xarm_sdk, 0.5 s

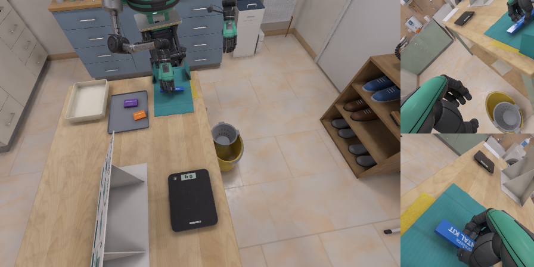R 549 -79 912, 0 0 -100, 98 -22 0, 24, tips 16 28 124, 21 67 125, 4 67 125, -13 66 121, -28 64 109. L 442 281 997, 0 0 -100, -94 34 0, 36, tips 15 -21 124, 21 -72 125, 4 -72 125, -13 -73 122, -28 -75 110. Base. Camera 1352 -198 1657, -52 18 -83, 35 94 -2
right.set_servo_cartesian([549.5, -78.7, 911.7, 179.8, 0.0, 77.2])
right.set_gripper_position(212)
right.move_thumb(16.0, 28.3, 123.8)
right.move_index(21.2, 67.4, 125.4)
right.move_middle(3.8, 67.1, 124.8)
right.move_ring(-12.6, 66.2, 121.2)
right.move_little(-27.9, 64.3, 109.4)
left.set_servo_cartesian([441.5, 280.8, 996.8, -180.0, 0.0, -110.1])
left.set_gripper_position(320)
left.move_thumb(14.7, -21.1, 123.8)
left.move_index(21.5, -72.3, 125.4)
left.move_middle(3.8, -72.1, 125.0)
left.move_ring(-12.6, -72.9, 121.7)
left.move_little(-27.9, -75.1, 109.6)
base.move(0.0, 0.0, 0.0)

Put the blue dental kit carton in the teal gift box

right.set_servo_cartesian([513.1, -71.8, 986.1, 179.8, 0.0, 77.2])
right.set_gripper_position(87)
right.move_thumb(14.8, 39.5, 120.8)
right.move_index(20.7, 59.0, 122.9)
right.move_middle(4.2, 64.6, 123.8)
right.move_ring(-12.4, 64.2, 121.2)
right.move_little(-27.9, 64.2, 109.4)
left.set_servo_cartesian([441.2, 281.0, 996.9, -179.9, 0.0, -110.1])
left.move_thumb(14.7, -20.9, 123.8)
left.move_middle(3.8, -72.2, 125.0)
left.move_little(-27.9, -75.2, 109.6)
base.move(0.1, -0.1, 0.0)
